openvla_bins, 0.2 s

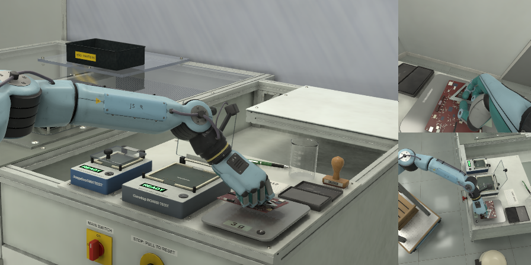R 122 151 1438, 21 76 61, 78 25 -57, 0, tips 18 34 107, 19 54 108, 7 45 64, -10 42 57, -21 41 52. Camera 605, 4 -96 -29

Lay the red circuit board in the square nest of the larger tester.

115 108 136 128 126 128 0 128 128 128 128 128 128 128 127 129 128 128 128 128 128 128
